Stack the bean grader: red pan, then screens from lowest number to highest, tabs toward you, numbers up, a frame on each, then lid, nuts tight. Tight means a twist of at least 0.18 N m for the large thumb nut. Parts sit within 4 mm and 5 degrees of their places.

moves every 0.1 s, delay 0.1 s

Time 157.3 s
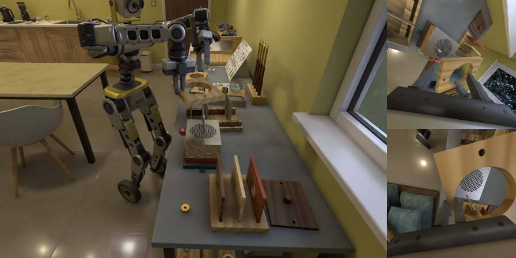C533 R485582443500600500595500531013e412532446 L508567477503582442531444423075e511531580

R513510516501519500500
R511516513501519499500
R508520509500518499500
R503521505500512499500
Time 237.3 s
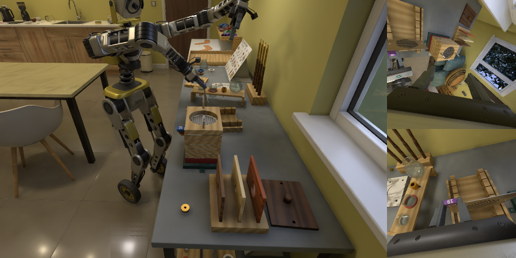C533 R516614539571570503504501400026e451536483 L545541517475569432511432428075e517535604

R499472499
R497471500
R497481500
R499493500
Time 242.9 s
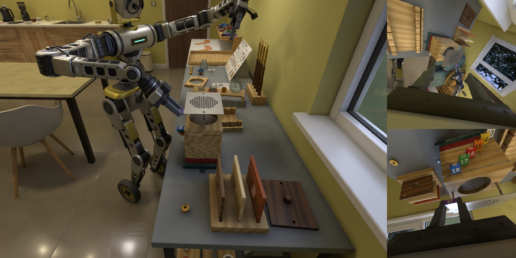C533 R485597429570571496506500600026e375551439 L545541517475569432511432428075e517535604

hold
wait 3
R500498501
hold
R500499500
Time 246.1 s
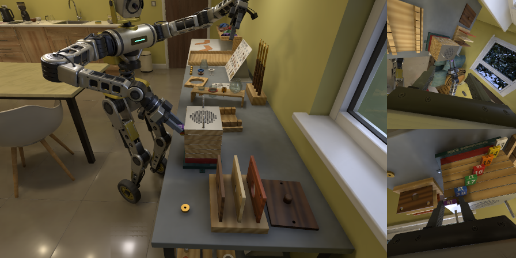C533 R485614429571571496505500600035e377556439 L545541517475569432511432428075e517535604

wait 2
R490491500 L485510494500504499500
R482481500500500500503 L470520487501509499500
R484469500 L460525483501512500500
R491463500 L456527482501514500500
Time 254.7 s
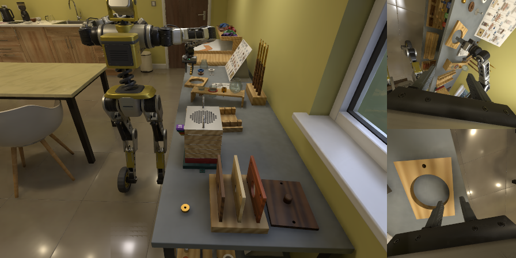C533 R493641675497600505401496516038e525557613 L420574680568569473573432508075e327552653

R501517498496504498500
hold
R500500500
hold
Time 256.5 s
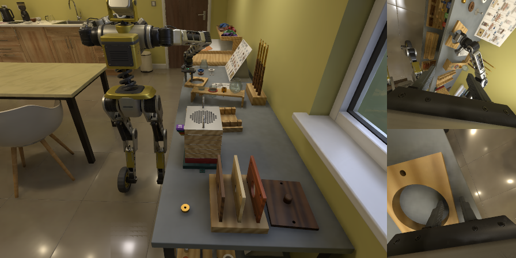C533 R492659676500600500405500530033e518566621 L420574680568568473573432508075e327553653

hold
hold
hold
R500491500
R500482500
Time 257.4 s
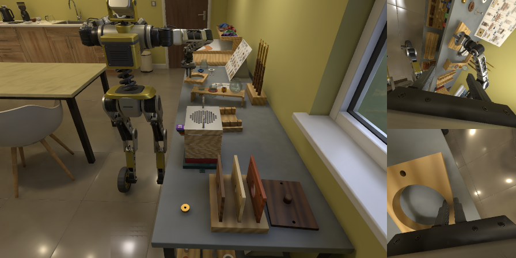C533 R492650676500600500405500530013e521562619 L420574680568568473573432508075e327553653

hold
hold
R496485498500493499500
R491469495500485499500
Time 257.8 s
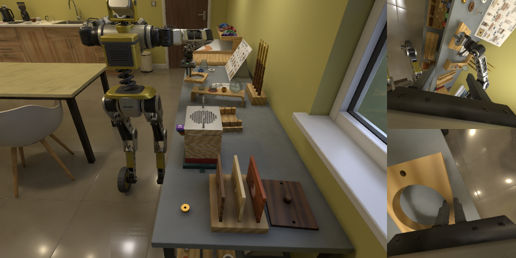C533 R492649676500600500404500529013e521562619 L420574680568568473573432508075e327553653

R485462491500482499500e506482493
R480463487500481500500e504482496
R477465485499481500500
R476467485499481500500
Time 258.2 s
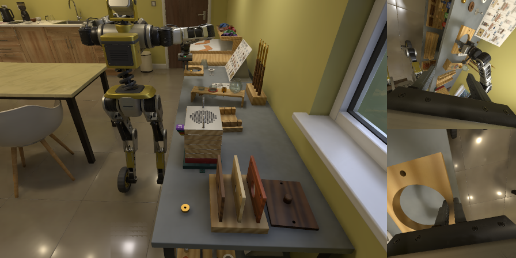C533 R485633672500600501400500501013e523555616 L420574680568568473573432508075e327552653

R475467485500481500500
R474467484500481499500
R474467485500481499500
R474468485499481500500
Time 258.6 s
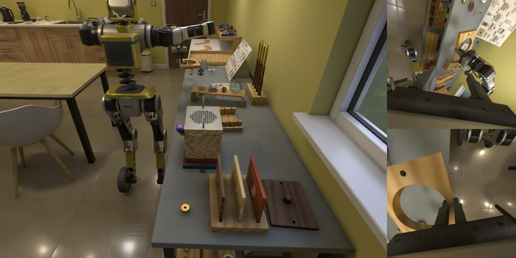C533 R473619665500600501404501473013e524550615 L420574680568568473573432508075e327552653

R474468485499481500500
R474468485500481500500
R474467484500481500500e491483508
R473467484500481499500e491483509
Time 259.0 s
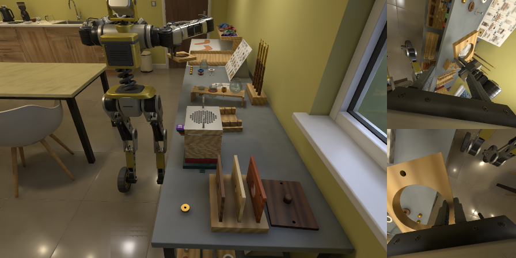C533 R462605659500600500416500446013e522545617 L420574680568568473573432508075e327552653

R473468484500481499500e488484511
R473470485500481500500e488483510
R474474485500481500500
R476480486500483500500
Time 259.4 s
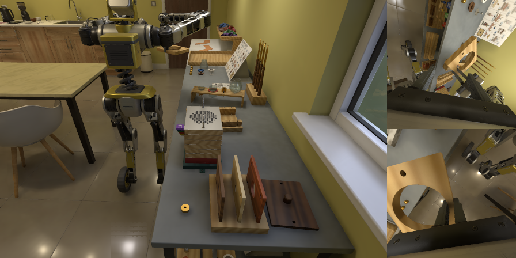C533 R450591652500600500435500424013e517537622 L420574680568568473573432508075e327552653

R485490491500490500500
R495496497
R500499500
hold
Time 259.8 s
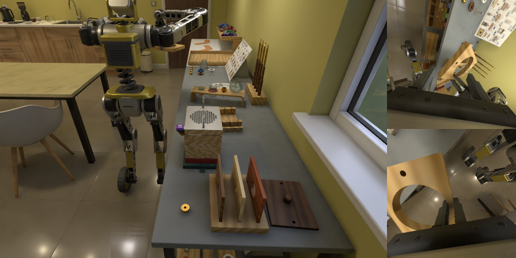C533 R445588649500600500445500417013e513534625 L420574680568568473573432508075e327552653

hold
hold
R500500500
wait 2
R500500501
hold
R500499500
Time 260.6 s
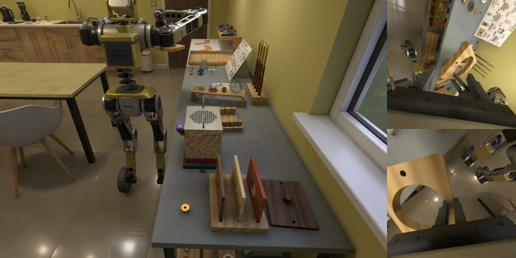C533 R445588649500600500444500417013e513534625 L420574680568568473573432508075e327552653

B498500501
B492500501
B484500500
B475500500
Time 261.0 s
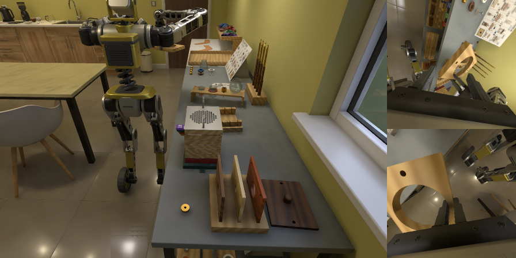C533 R445588648500600499445499417013e513534624 L420574679568568473573432509075e326552651

B467500501
B460500502
B453500502
B447500501
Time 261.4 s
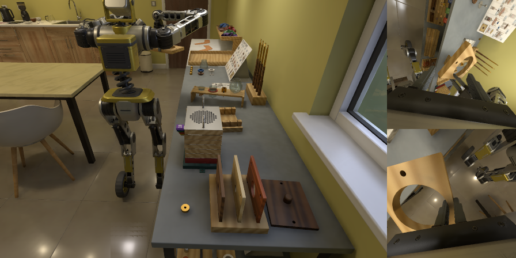C533 R444588635500600499445499417013e512534611 L419574665568568473573432509075e325552638

B441500501
B437500502
B434500502
B432500502
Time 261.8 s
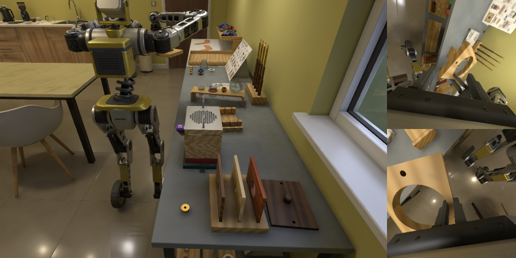C533 R442588610500600500445500416013e510534586 L417574640568568473572432509075e324552612

B430500502
B430500502
B430500502
B432499502
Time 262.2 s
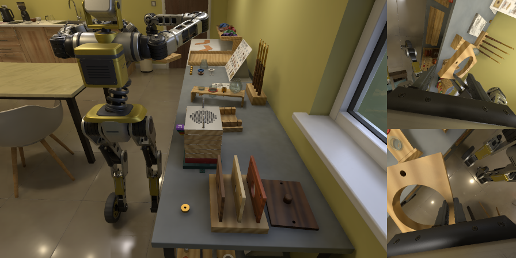C533 R440588580500600500446500416013e508534557 L415574610568568474572432509075e322552581

B435499502
B440500502
B444500502
B450500502
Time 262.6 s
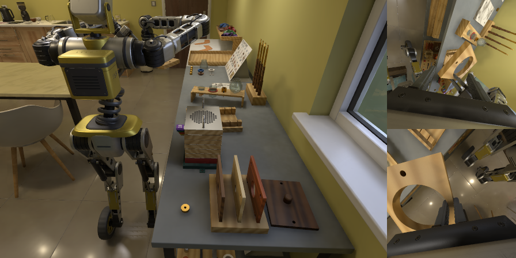C533 R439588551500600500446500416013e507534529 L413574581568569474572432510075e320552553

B456500501
B463500501
B470500501
B479500501
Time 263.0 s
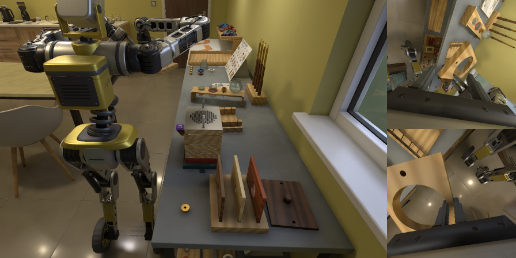C533 R438588532500600500447500415013e506534509 L412574562568569475572432510075e319552532

B487500500
hold
B500500495
B501500486
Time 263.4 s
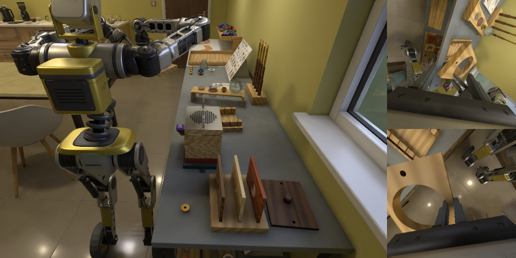C533 R437588525500600500447500415013e506534503 L412574555568569475572432510075e319552526

B500500476
B499500468
L501500499 B499500459
L501500500 B500500451
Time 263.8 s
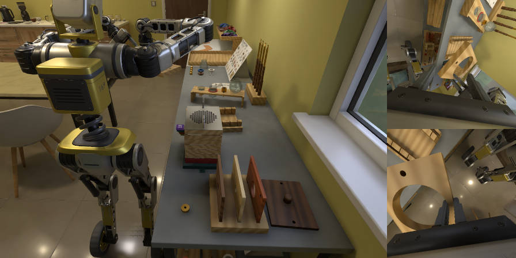C533 R443588523500600500441500419013e510534496 L419574555567568470573432506075e325552531

R501500500 B500500444
B500500438
R501499499 B500500432
B500500427
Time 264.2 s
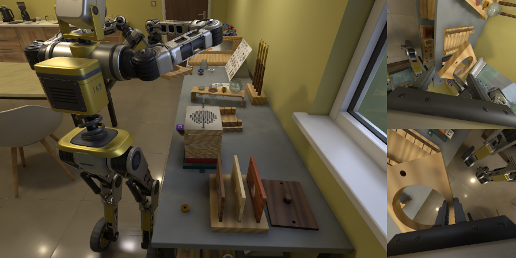C533 R456588515500600500429500430013e517535477 L438574550561568460573432494075e341552542

B500500424
L501500499 B500500421
B500500419
B500500419
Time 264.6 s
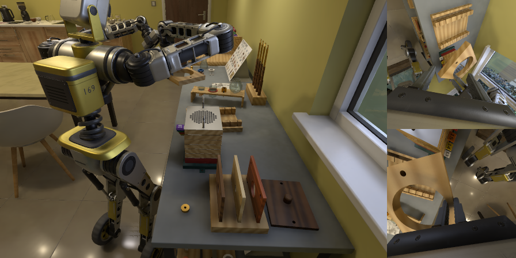C533 R471588500500600500415500448013e522535449 L461574538550568447569432477075e365552553

B500500420
B500500421
B500500423
B500500427
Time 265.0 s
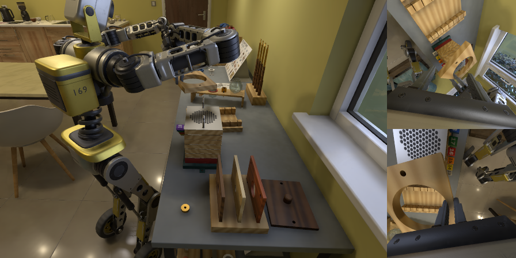C533 R483588481500600500405500470013e520535419 L483574520535568436562432461075e393552558

B500500432
R500499500500500499500 L499500501 B500500438
B500500444
R500499501 B500500451
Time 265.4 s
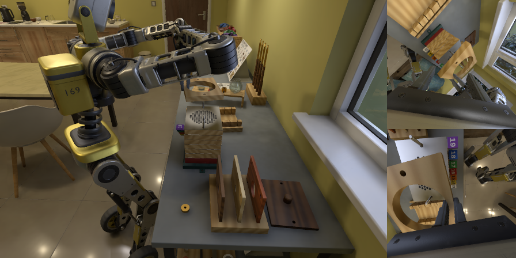C533 R489588462500600500400500491013e513534394 L497574501521569430552432449075e417552557

B500500459
B500500468
B500500477
L499499501 B500500486
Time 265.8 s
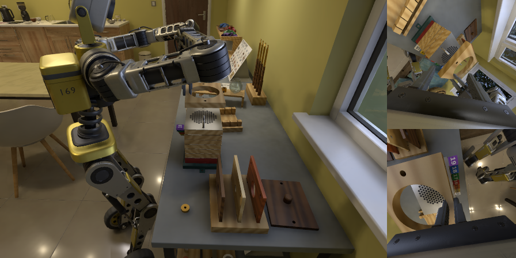C533 R491588451500600500400500504013e506534380 L504574488512569428545432443075e432552553

R499499501
hold
R500499501 L500500501
hold
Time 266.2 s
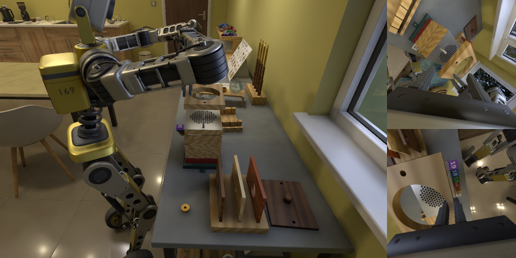C533 R491588449500600500400500506013e505534378 L505574485511569428544432442075e434552553

hold
hold
R499507500
R499514500
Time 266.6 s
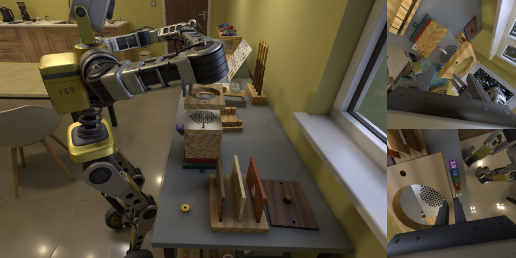C533 R491588449500600500400500506013e505534378 L505574486511568428544432442075e434552553

R500516500500499499500
R500512500
R500506500
R500502500
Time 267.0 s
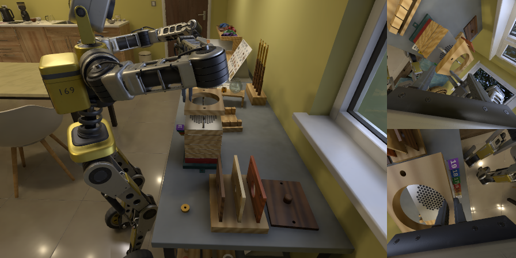C533 R491594449500600500400500505013e505537378 L505574486511568428544432442075e434552553

hold
hold
R500501500
R500503501
R500504501
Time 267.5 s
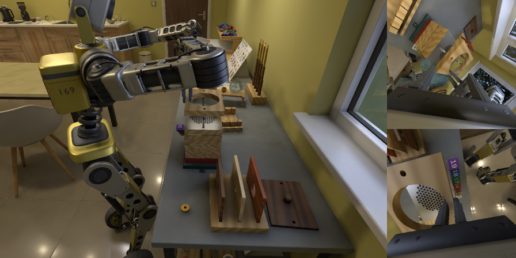C533 R491595449500600500400500505013e506538378 L505574486511568428544432442075e434552553

R500503500
R500503500
R500504500
R500505500
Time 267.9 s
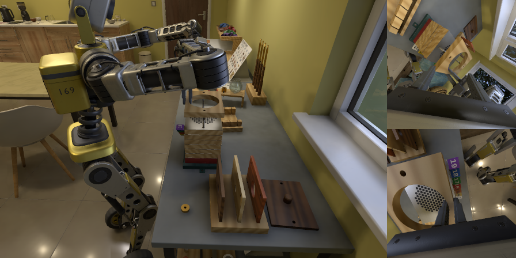C533 R491597449500600500400500505013e506538379 L505574486511568428544432442075e434552553

R500505500
hold
hold
hold
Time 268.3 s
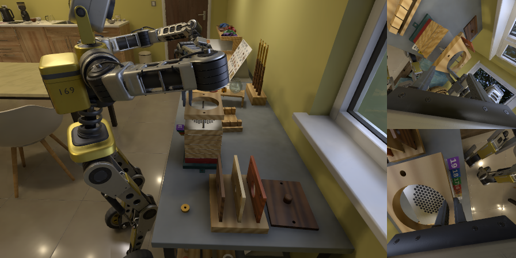C533 R491599449500600500400500505013e506539379 L505574486511568428544432442075e434552553

R500511500
R500522500
R500523500
R500517500
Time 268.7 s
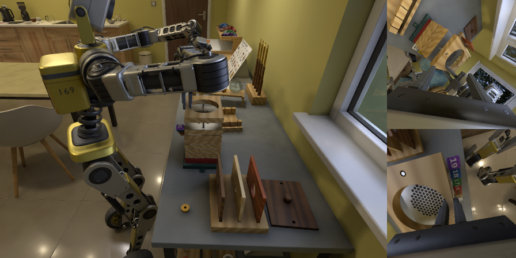C533 R491604449500600500400500505013e507542379 L505574486511568428544432442075e434552553

R500512499
R500509499500500500516
R500505500
hold
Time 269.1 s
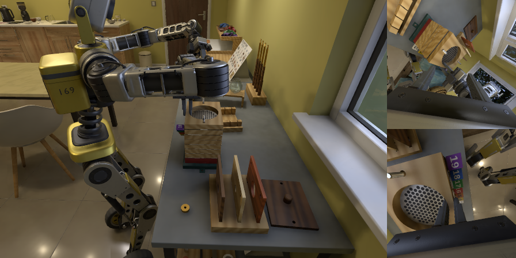C533 R491610449500600500400500505014e507545379 L505574486511568428544432442075e434552553

hold
hold
hold
R500483500e498488499
R500465499500500500525
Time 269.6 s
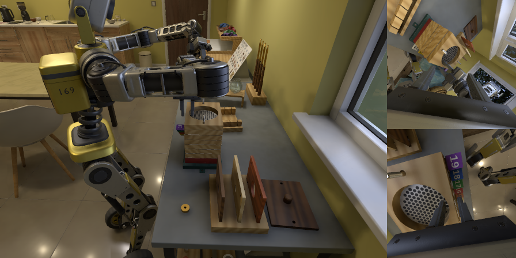C533 R491610449500600500400500505029e507545380 L505574486511568428544432442075e434552553

R502454498498498499500
R506451495497495498500
R515454488496493497500
R524463480495493497500
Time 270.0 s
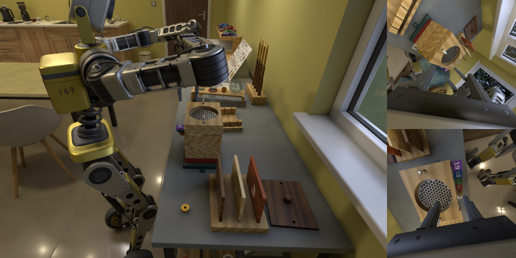C533 R493590448503600497400503500054e505536378 L505574486511568428544432442075e434552553

R534479472495493497500
R540495468495493497500
R542507466495493498500e492509475
R542513467495493498500e492510477
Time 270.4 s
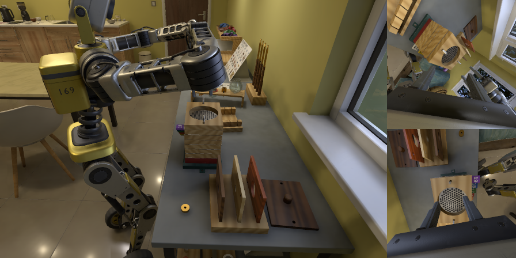C533 R508583435507599491401506489054e502535370 L505574486511568428544432442075e434552553

R542514467495493497500e493511480
R542514466495493497500e493511482
R541514466495493497500e493510484
R541515467495493497500e494509487
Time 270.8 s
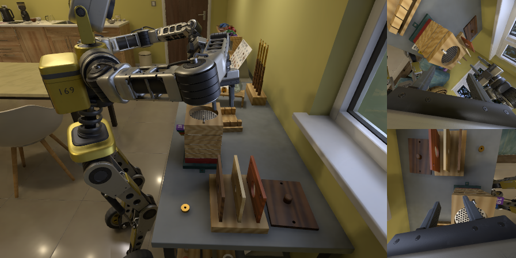C533 R526589420511598485403508478054e498540361 L505574486511568428544432442075e434552553

R541514467495493497500
R541514467495493498500
R542515466494493498500
R542514466494493497500
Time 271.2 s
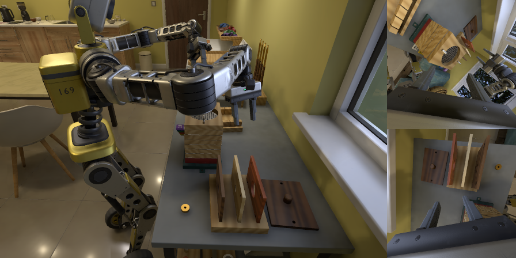C533 R543595405516596479406508468054e496543356 L505574486511568428544432442075e434552553

R542514466494493497500
R542515467495493498500
R541516468495493498500
R540518469494493498500
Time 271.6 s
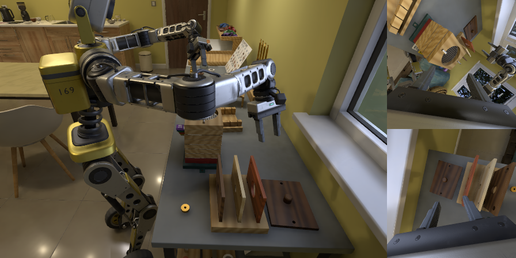C533 R561601390520594473410507458054e496546356 L505574486511568428544432442075e434552553

R537524471494493498500e507504511
R534531474494493498500
R527538480494493498500
R519547485494493498500
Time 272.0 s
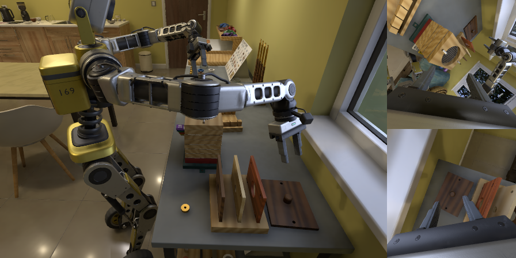C533 R576612377525591467415504448054e500549360 L505574486511569428544432442075e434553553

R512552491494494498500
R507552497495494498500
R504545501496495499500
R501536502497496499500
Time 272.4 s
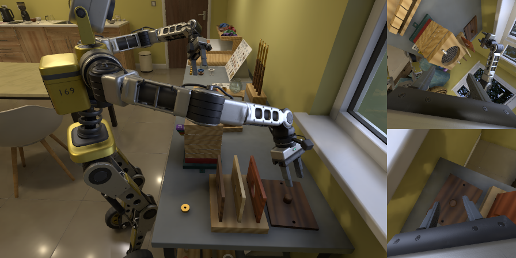C533 R580634373529588462420501441054e503558366 L505574486511569428544432442075e434553553

R500521502
R500507501
hold
hold
R502515502
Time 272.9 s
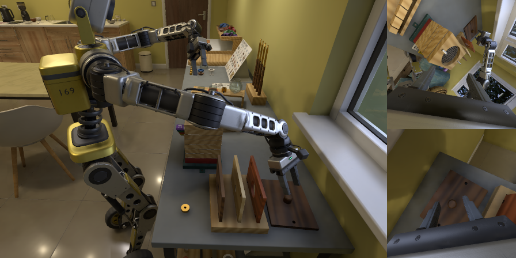C533 R581641373531587461421500438054e504562369 L505574486511568428544432442075e434553553

R503529503
R502531503500499500500
R501524501
R500518500
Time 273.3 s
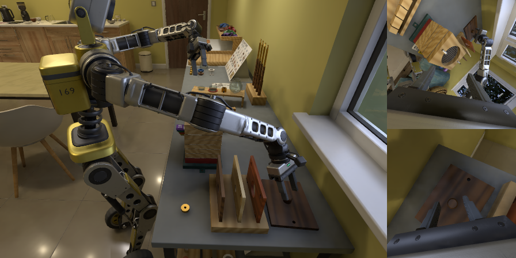C533 R582650374531587461421500438054e505568374 L505574486511568428544432442075e434553553

R500512500
R500506501
hold
hold
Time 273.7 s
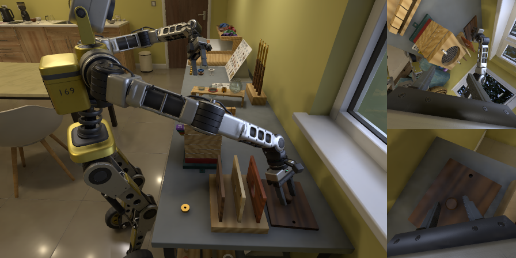C533 R582656374531587461422500438054e505572377 L505574486511568428544432442075e435553553

R500500500500500500460
R500500500500500500460
R500500500500500500461
hold
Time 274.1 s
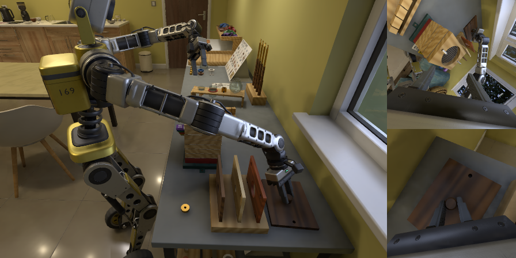C533 R581656374531587461422500438027e505572377 L505574486511568428544432442075e435553553

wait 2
R500491500
R500482500
R500475499
R500475500
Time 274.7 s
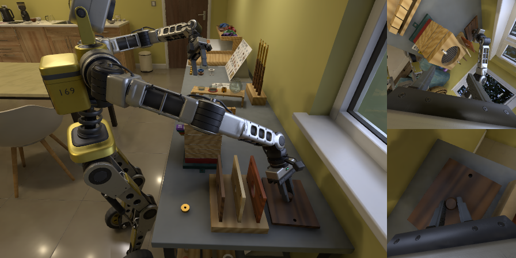C533 R582653374531587461422500438027e505569375 L505574486511568428544432442075e435553553

R500484500
hold
hold
hold
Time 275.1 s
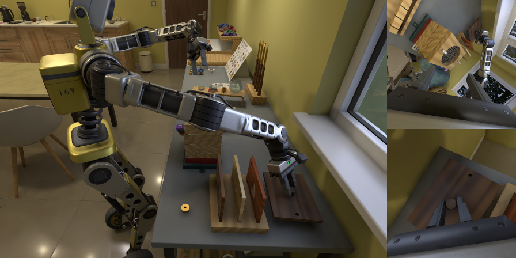C533 R581646374531587461422500438027e505565372 L505574486511568428544432442075e434553553

R501479501
R501458501
R499447501500499500500
R496446503e495473484
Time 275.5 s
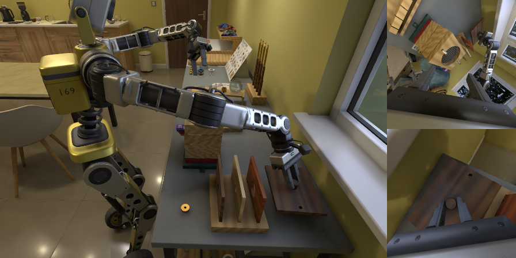C533 R582635375531587461422500438027e504561369 L505574486511568428544432442075e435553553

R492447509
R486450516
R477457523500499500500
R471463528
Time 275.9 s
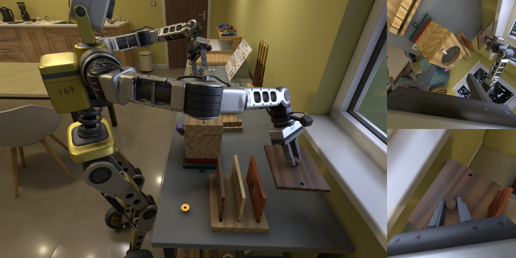C533 R577613380532587461423500437027e501551363 L505574486511568428544432442075e434552553

R466471533
R464477536
R463480538500499500500
R462481538e502488507
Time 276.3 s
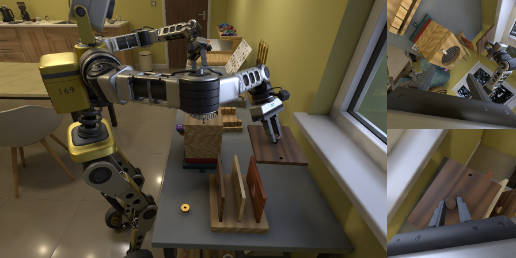C533 R562601394532587462423501436027e499546360 L505574486511568428544432442075e434552553

R461482538
R461482538500499501500
R461482538
R461481538
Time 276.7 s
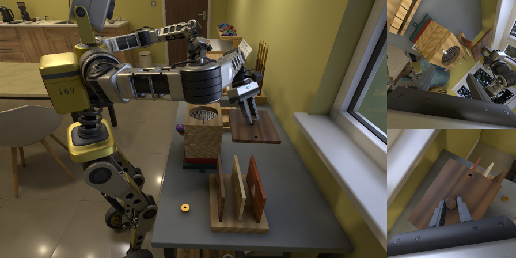C533 R546593410533587462424500435027e500541363 L505574486511568428544432442075e434552553

R461482539500499500500e507482527
R460482539e503469531
R460482539e499461535
R460482539e494459539
